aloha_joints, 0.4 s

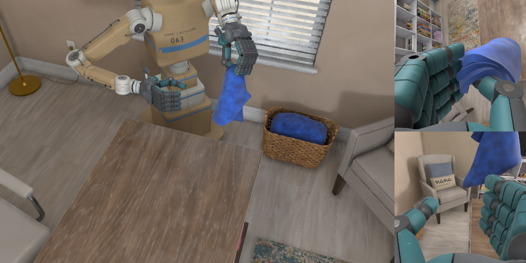R joints -1 70 121 144 -24 16, 527 -236 998, 61 79 -2, 79 -61 1, 77, tips 0 -53 180, 43 50 184, 14 50 184, -14 50 184, -43 50 184. L joints 107 2 45 7 -96 62, 771 -73 1246, 72 -10 -69, -61 -56 -56, 0, tips 0 19 180, 43 -4 183, 14 -4 183, -14 -4 183, -43 -4 183. Torso joints 366. Camera 1728 -751 2145, -61 31 -73, 45 89 0
[1.875, 0.030, 0.788, 0.123, -1.679, 1.076, 0.00, 0.000, 0.019, 0.180, 0.043, -0.004, 0.183, 0.014, -0.004, 0.183, -0.014, -0.004, 0.183, -0.043, -0.004, 0.183, -0.011, 1.219, 2.118, 2.515, -0.415, 0.277, 0.49, 0.000, -0.053, 0.180, 0.043, 0.050, 0.184, 0.014, 0.050, 0.184, -0.014, 0.050, 0.184, -0.043, 0.050, 0.184, 0.366]

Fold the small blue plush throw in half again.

[1.695, 0.071, 1.148, 0.256, -1.662, 0.856, 0.00, 0.000, -0.004, 0.169, 0.043, 0.005, 0.179, 0.014, 0.005, 0.179, -0.014, 0.005, 0.179, -0.043, 0.005, 0.179, -0.011, 1.136, 2.070, 2.607, -0.514, 0.133, 0.49, 0.000, -0.054, 0.181, 0.043, 0.050, 0.184, 0.014, 0.050, 0.183, -0.014, 0.050, 0.183, -0.043, 0.050, 0.184, 0.366]
